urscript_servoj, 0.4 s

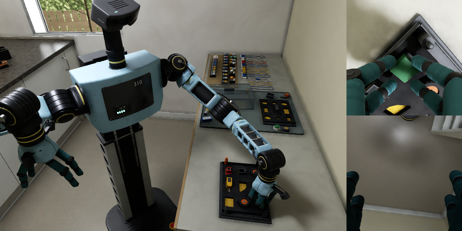R joints 146 84 -114 124 114 -113 -11, 329 -335 389, 0 0 -100, 57 82 0, 112, tips 19 -66 131, 19 66 131, -19 66 131, -19 -66 131. L joints 45 27 -38 63 -136 92 -73, 563 279 46, -1 0 -100, 1 -100 0, 19, tips 19 16 131, 19 -18 131, -19 -18 131, -19 16 130. Torso joints 754. Base. Camera 885 -295 881, -69 43 -58, 56 83 -5
servoj([2.5509, 1.4700, -1.9818, 2.1708, 1.9823, -1.9741, -0.1950]) # right
rq_move(0) # right
set_thumb([0.019, -0.066, 0.131]) # right
set_index([0.019, 0.066, 0.131]) # right
set_middle([-0.019, 0.066, 0.131]) # right
set_ring([-0.019, -0.066, 0.131]) # right
servoj([0.7848, 0.4725, -0.6622, 1.0914, -2.3804, 1.6020, -1.2789]) # left
rq_move(213) # left
set_thumb([0.019, 0.016, 0.131]) # left
set_index([0.019, -0.018, 0.131]) # left
set_middle([-0.019, -0.018, 0.131]) # left
set_ring([-0.019, 0.016, 0.130]) # left
set_torso([0.754])
set_base([0.000, 0.000, 0.0000])

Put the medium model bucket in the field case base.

servoj([0.8408, 0.5178, -0.6456, 1.2074, -2.3318, 1.7411, -1.2363]) # left
rq_move(212) # left
set_thumb([0.019, 0.017, 0.131]) # left
set_index([0.019, -0.017, 0.131]) # left
set_middle([-0.019, -0.017, 0.131]) # left
set_ring([-0.019, 0.017, 0.130]) # left
